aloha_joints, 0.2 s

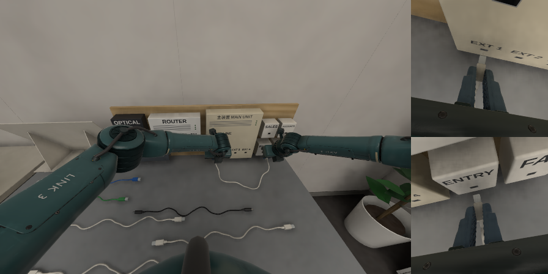R joints 92 52 -121 86 -115 37 -127, 597 -335 844, 53 0 -85, -1 -100 0, 12. L joints 85 -8 -113 58 -114 59 -100, 596 -77 847, 51 0 -86, 0 -100 0, 12. Torso joints 392. Base. Camera 116 -4 1334, 80 -4 -60, -5 -100 0
[1.488, -0.135, -1.977, 1.007, -1.995, 1.022, -1.754, 0.10, 1.607, 0.905, -2.105, 1.506, -2.009, 0.653, -2.219, 0.10, 0.392, 0.000, 0.000, 0.000]

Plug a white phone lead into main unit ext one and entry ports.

[1.488, -0.135, -1.977, 1.005, -1.995, 1.022, -1.755, 0.00, 1.607, 0.904, -2.104, 1.503, -2.006, 0.653, -2.222, 0.00, 0.392, 0.000, 0.000, 0.000]
